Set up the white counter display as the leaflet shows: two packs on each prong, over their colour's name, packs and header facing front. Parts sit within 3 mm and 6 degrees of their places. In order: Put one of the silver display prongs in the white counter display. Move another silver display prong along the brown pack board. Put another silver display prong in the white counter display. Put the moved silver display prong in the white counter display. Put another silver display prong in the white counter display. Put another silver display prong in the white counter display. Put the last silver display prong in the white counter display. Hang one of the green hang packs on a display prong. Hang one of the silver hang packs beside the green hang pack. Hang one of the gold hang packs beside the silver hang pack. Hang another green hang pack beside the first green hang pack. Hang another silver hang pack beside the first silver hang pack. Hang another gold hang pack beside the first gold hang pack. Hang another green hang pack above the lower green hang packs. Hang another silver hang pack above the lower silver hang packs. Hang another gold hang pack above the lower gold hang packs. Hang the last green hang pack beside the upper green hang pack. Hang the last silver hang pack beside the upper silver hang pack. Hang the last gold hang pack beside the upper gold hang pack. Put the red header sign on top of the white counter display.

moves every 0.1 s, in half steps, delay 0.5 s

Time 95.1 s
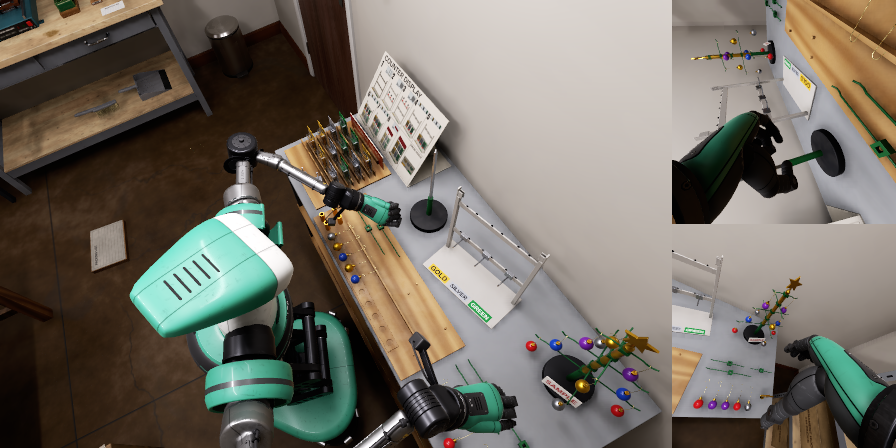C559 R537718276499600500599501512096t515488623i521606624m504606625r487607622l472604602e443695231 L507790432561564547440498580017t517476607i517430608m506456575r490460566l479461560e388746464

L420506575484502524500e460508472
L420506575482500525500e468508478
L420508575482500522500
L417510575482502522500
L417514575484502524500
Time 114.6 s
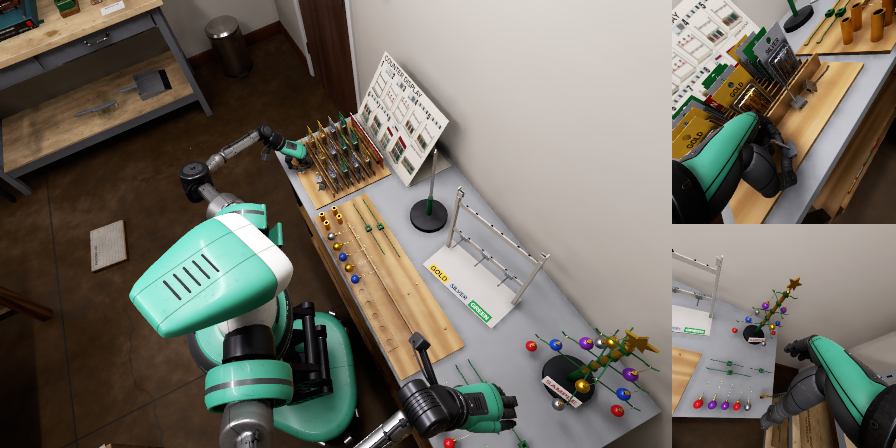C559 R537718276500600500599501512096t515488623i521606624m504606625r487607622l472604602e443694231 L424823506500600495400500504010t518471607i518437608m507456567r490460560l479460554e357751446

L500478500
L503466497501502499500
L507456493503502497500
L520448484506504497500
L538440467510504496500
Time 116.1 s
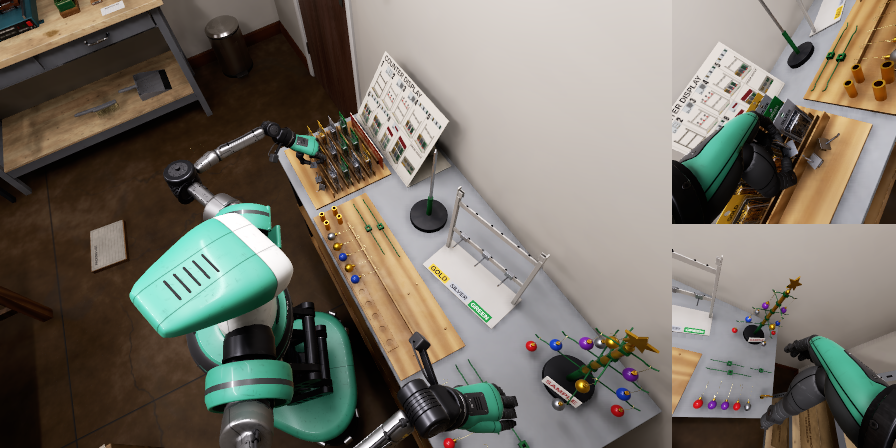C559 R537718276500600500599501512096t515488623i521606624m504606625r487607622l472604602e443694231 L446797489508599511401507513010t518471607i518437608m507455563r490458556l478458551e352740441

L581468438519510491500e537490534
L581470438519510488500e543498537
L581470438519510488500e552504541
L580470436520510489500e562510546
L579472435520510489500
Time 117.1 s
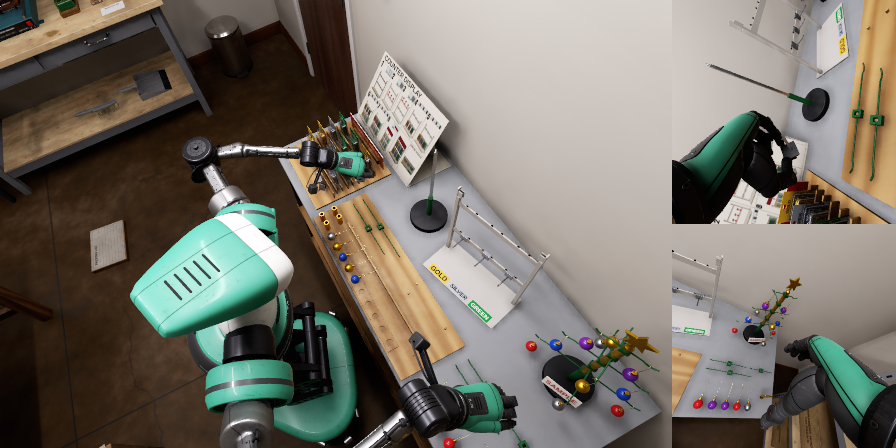C559 R537718276500600500599500512096t515488623i521606624m504606625r487607622l472604602e443694231 L491778455529587540407515534010t518471607i518437608m507455563r490458556l478458551e374735458

L573474426522510488500
L572476425522512488500
L569476424522512488500
L568476423522512488500e610512480
L568476423520510489500
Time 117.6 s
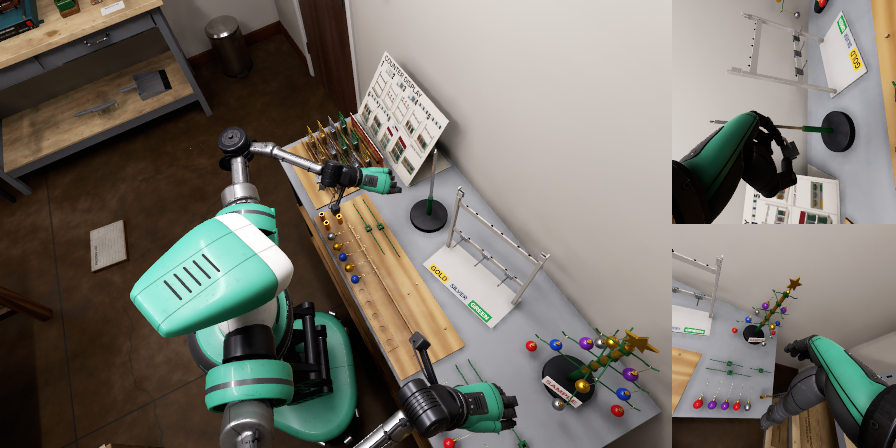C559 R537718276500600500599500512096t515488623i521606624m504606625r487607622l472604602e443694231 L513771437541574553413516546010t518471607i518437608m507455563r490458556l478458551e402739467

L569476422520510489500
L568478420520512489500
L566476421522512488500
L566476421520510489500e584496443
L566478421520510489500e577492442
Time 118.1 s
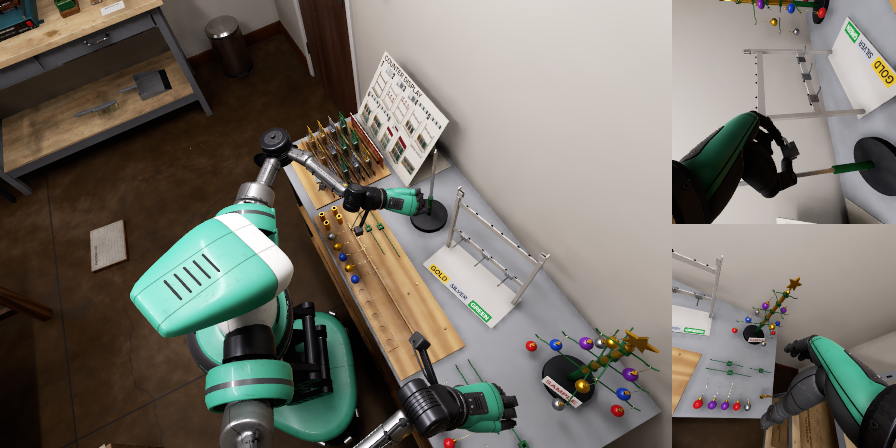C559 R537718276500600500599501512096t515488623i521606624m504606625r487607622l472604602e443695231 L533764416554558561420515558010t518471607i518437608m507455563r490458556l478458551e433744463

L568478423519510491500e570492437
L570480423517510492500e564494434
L570474423516510491500e557490430
L570478426516510491500e552490427
L570478432514510492500e545488428
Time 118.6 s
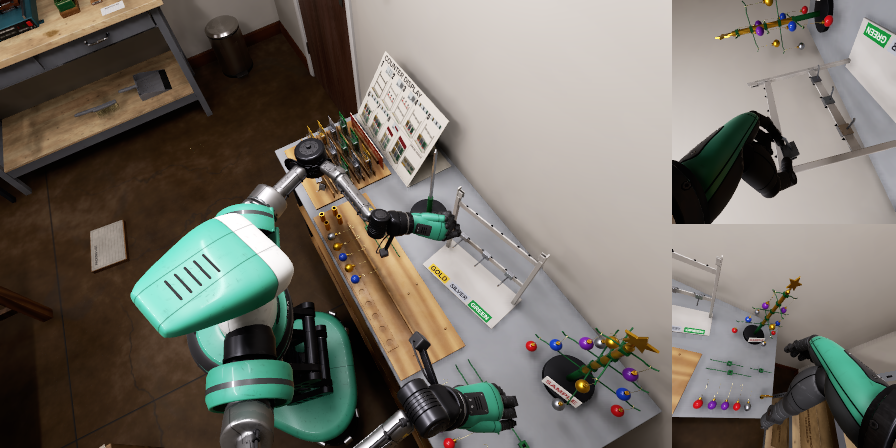C559 R537718276500600500599500512096t515488623i521606624m504606625r487607622l472604602e443694231 L552757394565540565427510567010t518471607i518437608m507455563r490458556l478458551e457744448

L571482441513508493500e536490433
L566484460510508493500
L559486481509508495500
L544492500507506496500
L528496509504504496500
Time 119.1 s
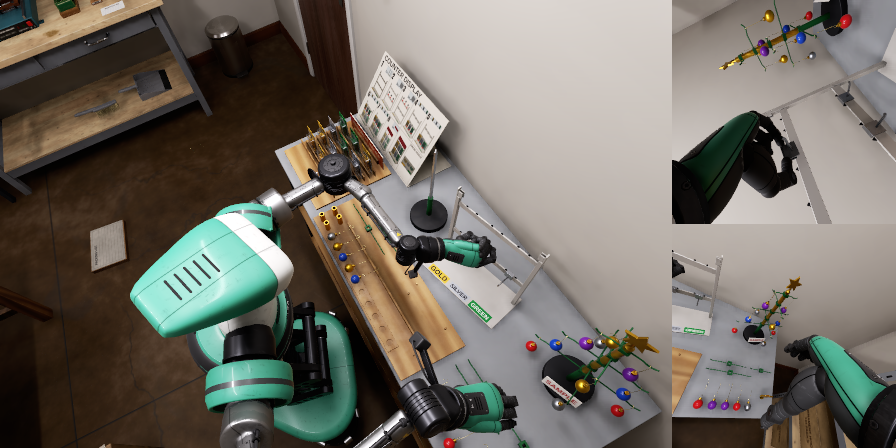C559 R537718276500600500599500512096t515488623i521606624m504606625r487607622l472604602e443694231 L571750373572524565433504574010t518471607i518437608m507455563r490458556l478458551e473741428

L515500510
L507500507
hold
hold
hold
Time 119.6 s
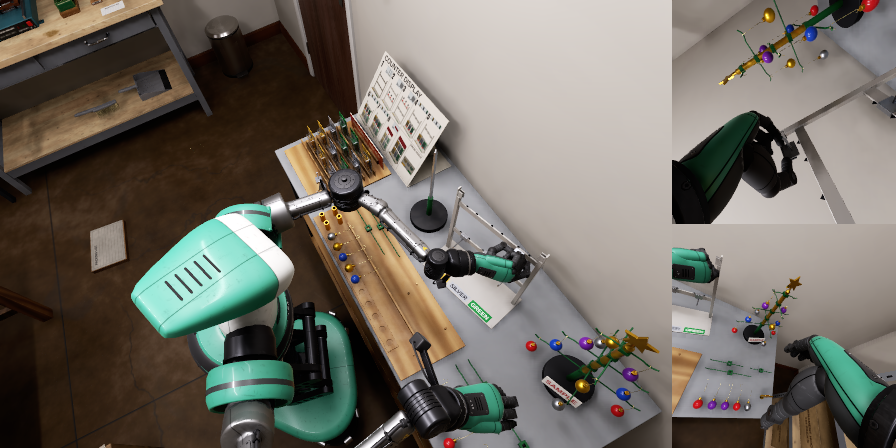C559 R537718276500600500599501512096t515488623i521606624m504606625r487607622l472604602e443695231 L587746365577515562437500578010t518471607i518437608m507455563r490458556l478458551e478740417

hold
hold
hold
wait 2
L499498501498500507500
L500498503495500518500t499491495r500499500
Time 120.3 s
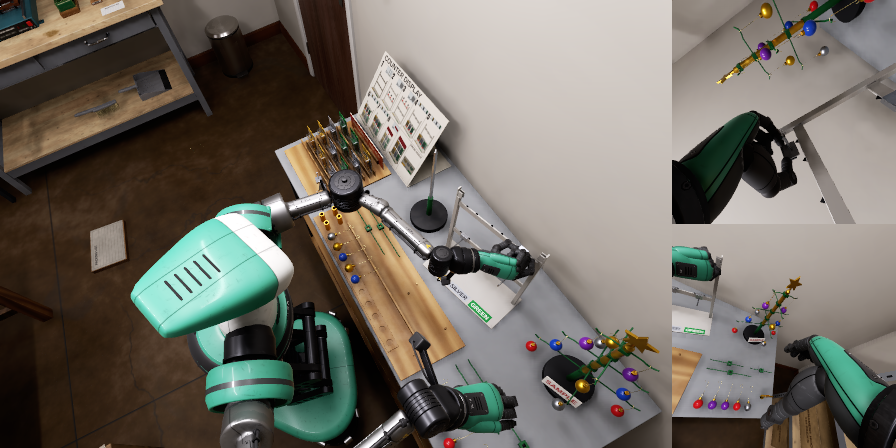C559 R537718276499600500599501512096t515488623i521606624m504606625r487607622l472604602e443695231 L588746366577515562437500578010t518471607i518437608m507455563r490458556l478458551e478740417

L500498503488500525500
L501498501482500525500
L503498503481500523500
L503498503482500522500
L501502501487500515500
L501506501
L503506503
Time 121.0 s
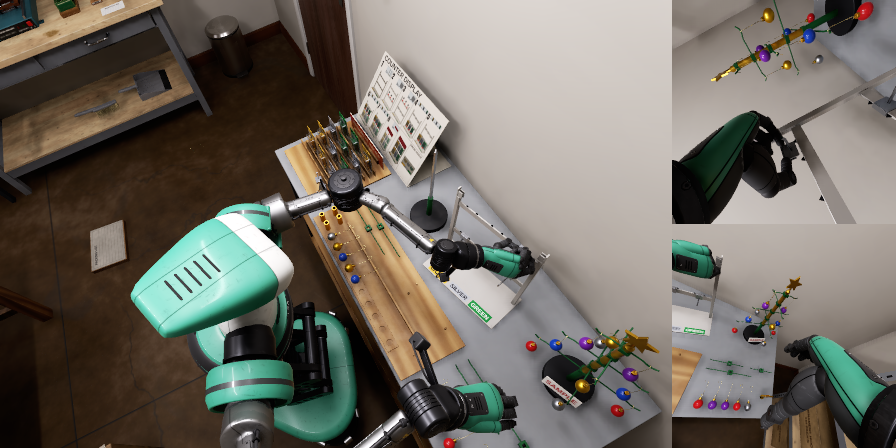C559 R537718276500600500599501512096t515488623i521606624m504606625r487607622l472604602e443695231 L588747367573531560438497578010t517471607i518437608m507455563r490457556l478458551e478738416

L505502506
L507502507
L508502509
L507502507
L503502503
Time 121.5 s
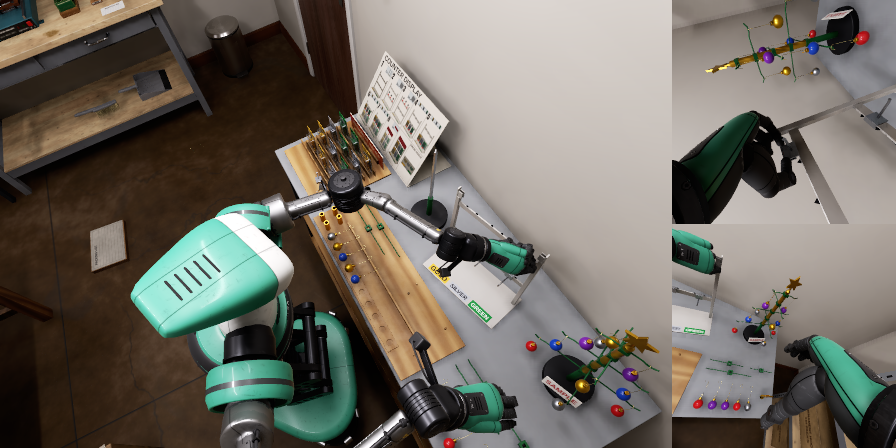C559 R537718276499600500599501512096t515488623i521606624m504606625r487607622l472604602e443695231 L589749367569545557438497578010t517471607i518437608m507455563r490457556l478458551e478737415

L503506503501500499500
L500508500504500496500e498498504
L499510499506500495500
L497508497506500492500
L497510497504500493500
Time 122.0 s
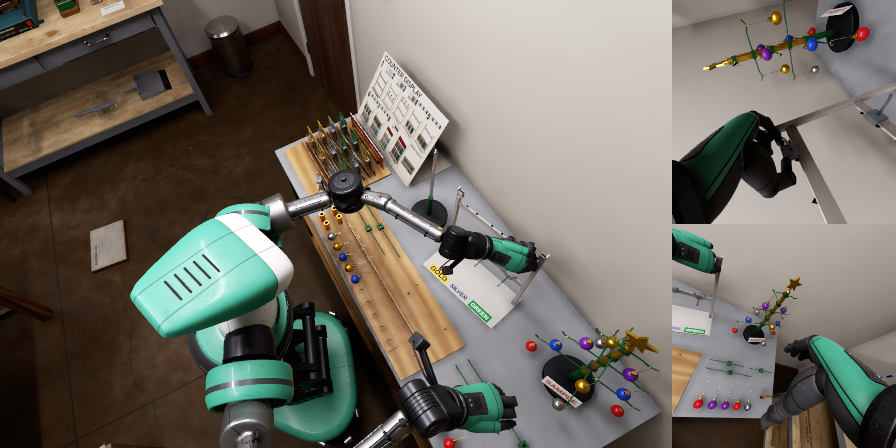C559 R537718276500600500599500512096t515488623i521606624m504606625r487607622l472604602e443695231 L590749368569545556438497579010t517471607i518437608m507455563r490457556l478458551e479737414

L499510499504500496500
L500508500503500497500
L500508500
L499506501501500499500
L499504501
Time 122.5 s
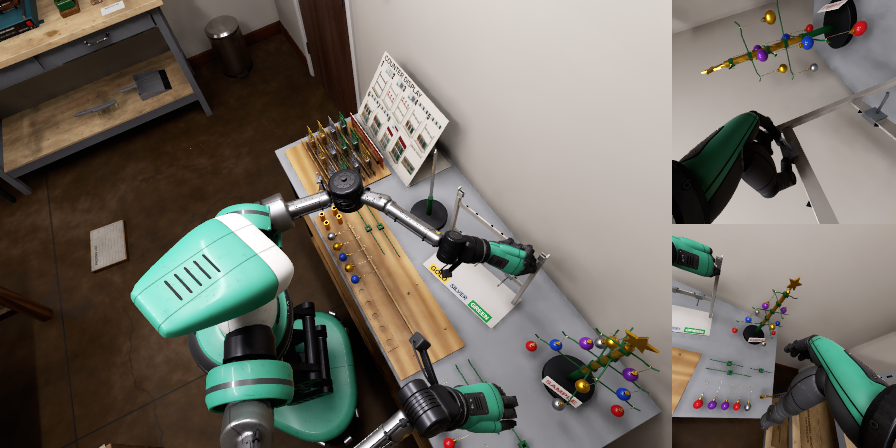C559 R537718276499600500599501512096t515488623i521606624m504606625r487607622l472604602e443695231 L590752368572538558438497579010t517471607i518437608m507455563r490457556l478458551e478738416

hold
hold
Lt500495497i501507497
Lt500499500i500501500
Lt500501500i500499500
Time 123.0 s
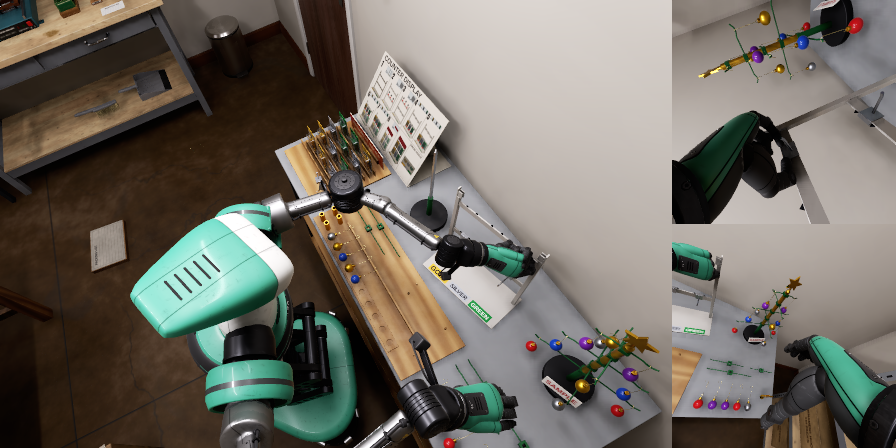C559 R537718276499600500599501512096t515488623i521606624m504606625r487607622l472604602e443695231 L590753368572536559438496578010t517471607i518437608m507455563r490457556l478458551e478739416

Lt500502500i500498500
Lt500503500i500497500
Lt499505500i499494500m500501504r500502502l500501501
Lt500503500i499496500m500501506r500502506l501502505
Lm500500506r500500505l501501504
L497498497m500500506r500501503l500501503
L495496494m500500505r500500502l501502503
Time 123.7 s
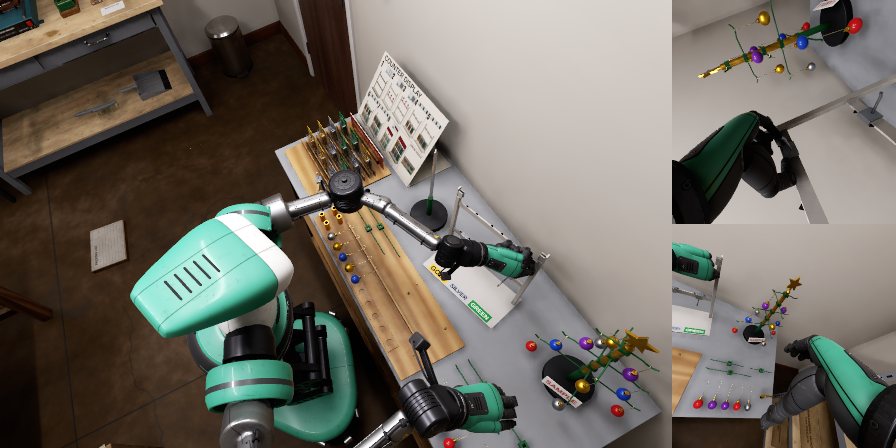C559 R537718276499600500599501512096t515488623i521606624m504606625r487607622l472604602e443695231 L590754368572536559438496578013t517473607i518435608m507455563r490457556l478458551e478739416

L489494491r500500502
L482490487m499500502r500500502l501501502
L482490487r500500502l500500501
L489494491m500500501r500500502l500499501
Lr500500502
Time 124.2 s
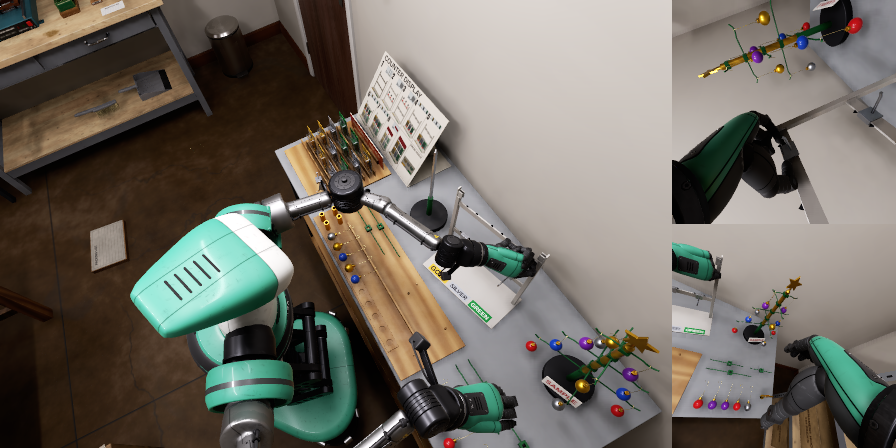C559 R537718276499600500599501512096t515488623i521606624m504606625r487607622l472604602e443695231 L589753368572536559438496578017t517476607i517431608m507456572r490459562l478461556e478739416

Ll500499501
Lr500501501
Ll500500501
hold
hold
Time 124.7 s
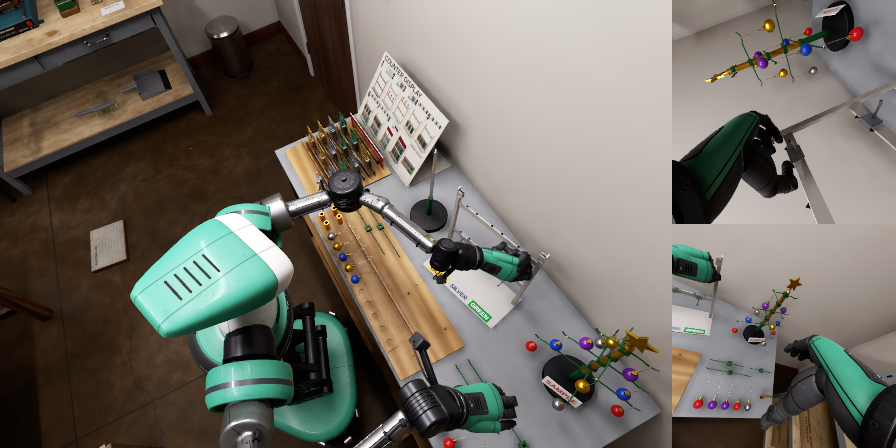C559 R537718276500600500599501512096t515488623i521606624m504606625r487607622l472604602e443695231 L586752365572536559438497578017t517476607i517431608m506456574r490459565l479462558e478739416

L492496494t500499499i500501499
L483492488t501496498i501504498m500500499r500500499l500500499
L474490486497498500500t500498500i500502500m499500500r499500500l501500500
L462490489496496501500t500497500i500502500m500500499
L446496501493496504500t501495499i501505499m500500497r500499498l500499498
L434502521490496504500t500501500i500501500m500500501r501500500l500499500e479498550
L426514547489494505500t500502501i500498501r500500501l500500501
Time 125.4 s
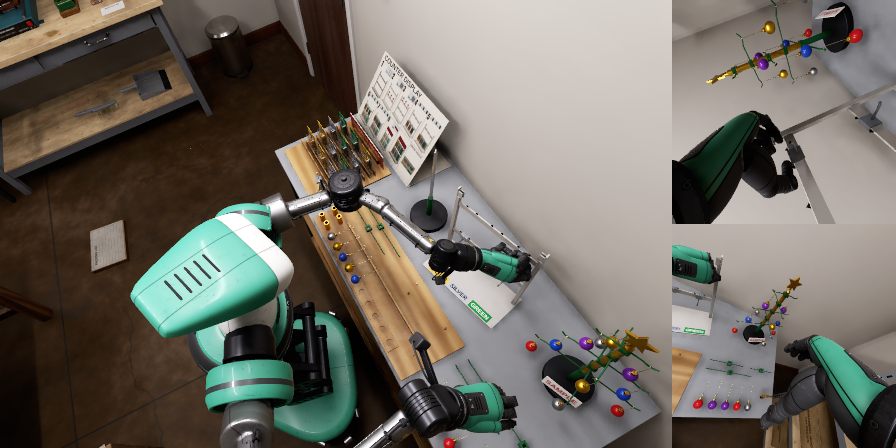C559 R537718276499600500599501512096t515488623i521606624m504606625r487607622l472604602e443695231 L584751363572536559438497578014t517474606i517433607m506456574r490460566l479461559e478739417

L424522565487492507500m500500502
L427530577484492507500
L429530580484492507500
L431532581484492507500
L432532580483490508500e427510571
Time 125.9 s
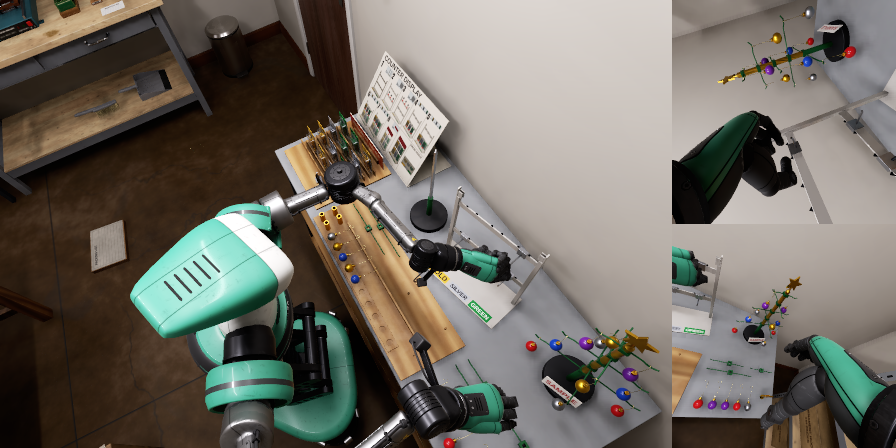C559 R537718276500600500599501512096t515488623i521606624m504606625r487607622l472604602e443694231 L569751367570542558436501576012t517473606i518434607m506457574r490460566l479460559e473739428

L432532580481490509500e420504567
L432532580481490509500
L434532581481490509500
L431534581481490509500
L431532581480490508500
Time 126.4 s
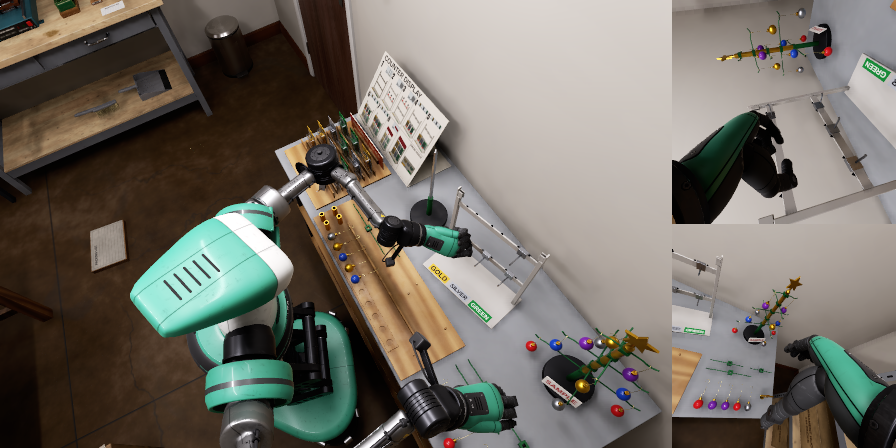C559 R537718276499600500599501512096t515488623i521606624m504606625r487607622l472604602e443695231 L550760388563554555430509571014t517474607i518433608m506456574r490460566l479461560e456744449

L432532580480490508500
L431532578480490508500
L430532577478490509500
L427532574478490509500
L425532573480492508500
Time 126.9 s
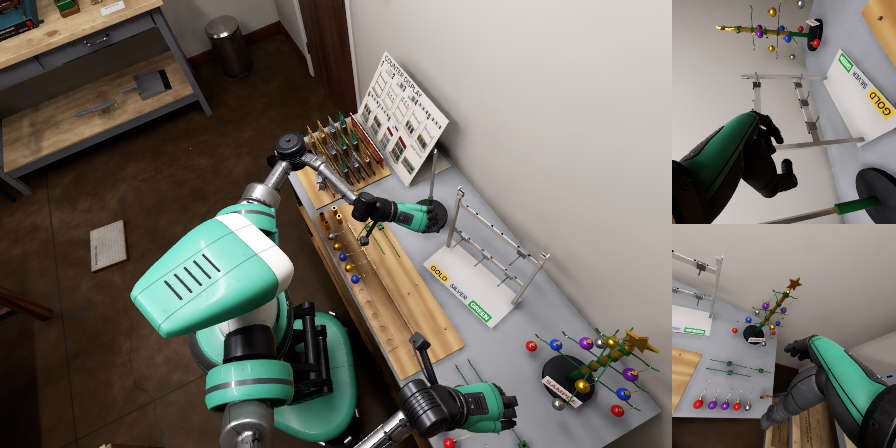C559 R537718276499600500599501512096t515488623i521606624m504606625r487607622l472604602e443695231 L531769410554568549424515563014t517474607i518433608m506456574r490460566l479461560e429745464

L424532571480492508500e388472477
L423532570480490508500
L423532567480490508500
L420534564480492511500
L419532562481492509500e427452451
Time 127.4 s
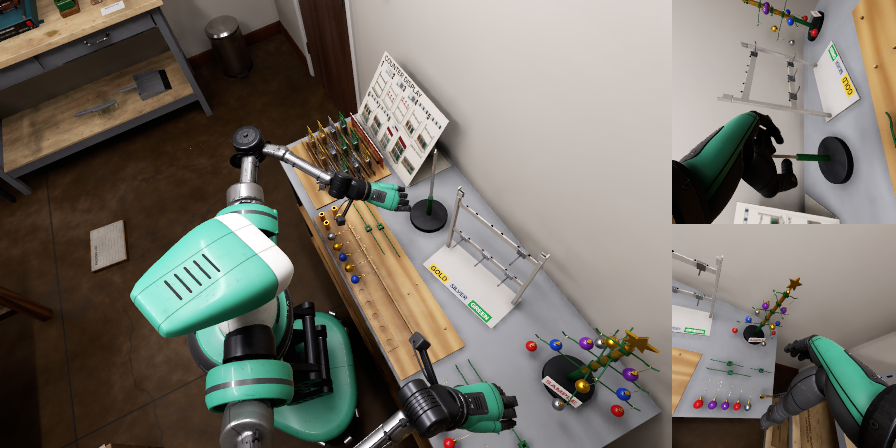C559 R537718276499600500599501512096t515488623i521606624m504606625r487607622l472604602e443695231 L512779431545580539417521553014t517474607i518433608m506456574r490460566l479461560e396738466

L417530561481492506500e437460450
L415530561481490506500e437490450
L412530558483490508500
L411532554483494508500
L412534549483494505500
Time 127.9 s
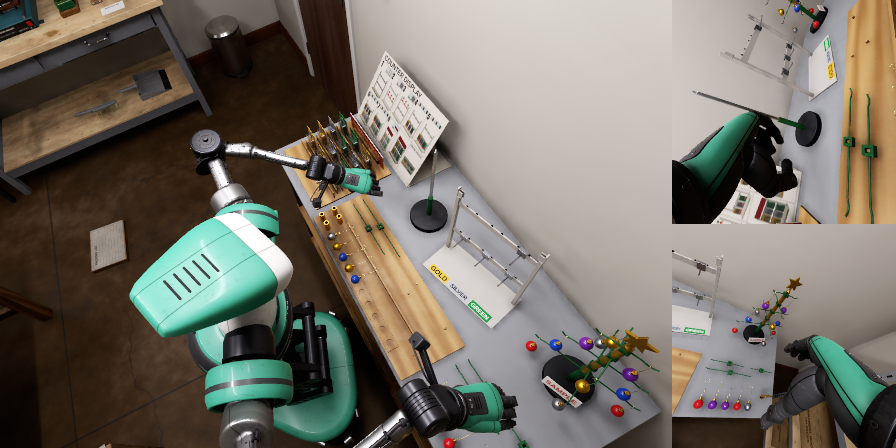C559 R537718276499600500599501512096t515488623i521606624m504606625r487607622l472604602e443695231 L489788449536589527412523542014t517474607i518433608m506456574r490460566l479461560e370727455

L414536548484494507500
L414538548487496507500
L419540545487496507500
L431544540489496505500
L452546531490496504500
